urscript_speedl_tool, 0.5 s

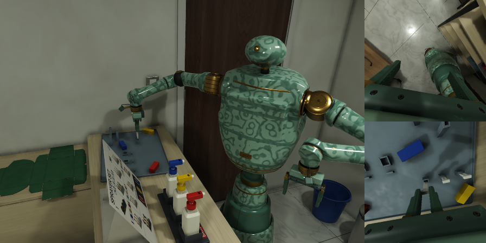R -259 737 1457, 0 100 0, -25 0 97, 18. L 468 703 827, 0 100 0, -82 0 58, 110. Base. Camera 1694, 1 42 91, 100 -1 0

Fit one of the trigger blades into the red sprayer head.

speedl(in_tool([-0.005, -0.028, -0.016, 0.00, 0.00, 0.00]), a=5) # right
rq_move(255) # right
speedl(in_tool([0.000, 0.000, 0.000, 0.00, 0.00, 0.00]), a=5) # left
rq_move(0) # left
set_base([0.000, 0.000, 0.000])
